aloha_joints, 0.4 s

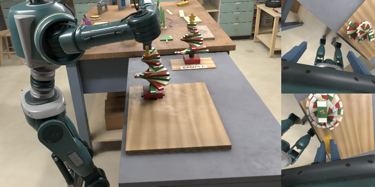R joints 106 48 -90 114 -75 97 12, 397 -183 288, -1 -1 -100, 82 -58 0, 12. L joints 113 30 -75 95 -66 114 -107, 401 111 430, 0 0 -100, 0 -100 0, 110. Torso joints 461. Base. Camera -139 -1273 708, 36 81 -47, 90 -44 -7
[1.976, 0.517, -1.304, 1.652, -1.148, 1.984, -1.868, 1.00, 1.848, 0.839, -1.566, 1.985, -1.308, 1.697, 0.210, 0.11, 0.461, 0.000, 0.000, 0.000]

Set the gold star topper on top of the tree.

[1.976, 0.517, -1.303, 1.651, -1.147, 1.984, -1.868, 1.00, 1.861, 0.701, -1.532, 1.841, -1.291, 1.732, 0.051, 0.07, 0.461, 0.000, 0.000, 0.000]
